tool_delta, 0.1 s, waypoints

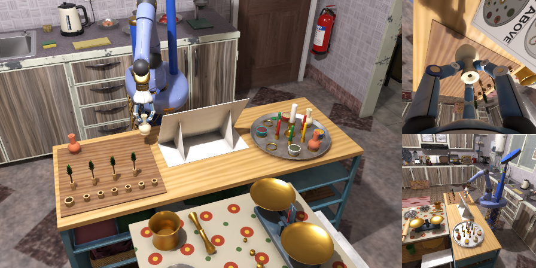R -270 1008 1497, -2 98 -17, 30 -16 -94, 18, tips 0 -18 146, 15 8 147, -14 8 146. Base. Camera 1176, 0 59 81, 100 0 0

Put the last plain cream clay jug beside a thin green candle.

R574479485500502494486t500513494i483490490m517492491 B500501500
